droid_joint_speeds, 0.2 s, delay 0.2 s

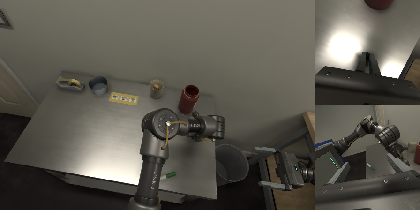R joints 54 46 -16 136 -50 22 -78, 387 -108 273, 0 100 -7, 100 0 -4, 110. L joints 111 5 -115 93 -69 0 10, 595 77 18, 33 8 -94, 22 -98 0, 12. Torso joints 618. Camera 159 269 876, 56 2 -83, 15 -99 8

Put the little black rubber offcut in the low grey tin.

[-0.01, 0.01, 0.01, -0.01, 0.00, 0.01, -0.01, 0.00, 0.19, 0.36, -0.06, 0.04, -0.06, -0.02, -0.30, 1.00, 0.000]
